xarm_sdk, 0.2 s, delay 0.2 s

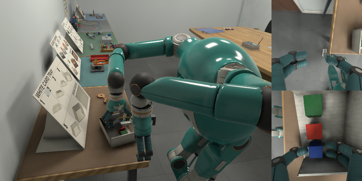R 456 -1 10, 0 1 -100, 98 22 0, 40, tips 0 -29 130, 12 28 131, -12 28 131. L 418 315 141, 0 0 -100, -1 -100 0, 45, tips 0 31 129, 12 -30 131, -12 -30 131. Base. Camera 540 810 629, -18 -86 -47, -98 20 2
right.set_servo_cartesian([455.8, -0.5, 10.3, -179.9, -0.5, 102.4])
right.set_gripper_position(270)
right.move_thumb(0.0, -29.2, 129.7)
right.move_index(11.5, 27.6, 130.8)
right.move_middle(-11.5, 28.2, 130.8)
left.set_servo_cartesian([418.0, 315.5, 140.5, 179.8, -0.1, -0.4])
left.set_gripper_position(301)
left.move_thumb(0.0, 31.4, 129.2)
left.move_index(11.5, -30.3, 130.5)
left.move_middle(-11.5, -30.3, 130.7)
base.move(0.0, 0.0, 0.0)

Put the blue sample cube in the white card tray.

right.set_servo_cartesian([455.7, -0.4, 34.8, -179.9, -0.5, 102.4])
right.move_thumb(0.0, -29.1, 129.7)
right.move_index(11.5, 27.8, 130.7)
right.move_middle(-11.5, 28.7, 130.7)
left.set_servo_cartesian([418.1, 315.5, 140.7, 179.8, -0.1, -0.4])
left.move_index(11.5, -30.5, 131.2)
left.move_middle(-11.5, -30.9, 130.9)
